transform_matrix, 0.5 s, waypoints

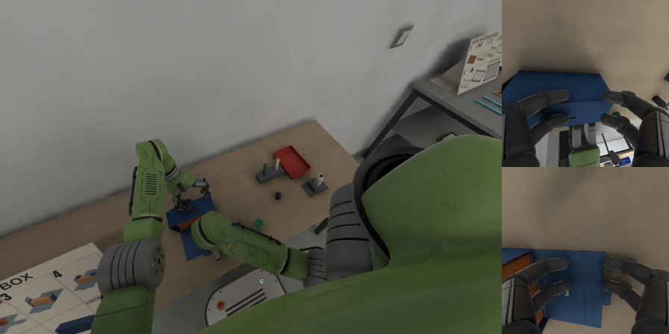R 317 -5 3, 17 0 -99, -98 3 -17, 45, tips 18 -30 131, 18 31 130, -18 31 130, -18 -31 131. L 462 8 77, -32 -25 -91, 12 -97 22, 43, tips 18 30 131, 18 -29 130, -18 -30 130, -18 30 130. Base. Camera 93 -32 758, 50 -25 -83, -45 -89 0
right matrix: -0.033 -0.985 0.170 0.317 -0.999 0.033 -0.003 -0.005 -0.002 -0.170 -0.986 0.003; gripper: 0.045; thumb: 0.018 -0.030 0.131; index: 0.018 0.031 0.130; middle: -0.018 0.031 0.130; ring: -0.018 -0.031 0.131
left matrix: 0.939 0.120 -0.322 0.462 0.038 -0.968 -0.249 0.008 -0.342 0.221 -0.913 0.077; gripper: 0.043; thumb: 0.018 0.030 0.131; index: 0.018 -0.029 0.130; middle: -0.018 -0.030 0.130; ring: -0.018 0.030 0.130
base: 0.000 0.000 0.000

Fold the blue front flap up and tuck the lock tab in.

right matrix: -0.034 -0.980 0.198 0.323 -0.999 0.033 -0.008 -0.007 0.002 -0.198 -0.980 0.020; gripper: 0.032; index: 0.018 0.028 0.131; middle: -0.018 0.029 0.131; ring: -0.018 -0.030 0.131
left matrix: 0.940 0.119 -0.319 0.461 0.032 -0.964 -0.264 0.007 -0.339 0.238 -0.910 0.068; gripper: 0.044; index: 0.018 -0.030 0.130; middle: -0.018 -0.038 0.136
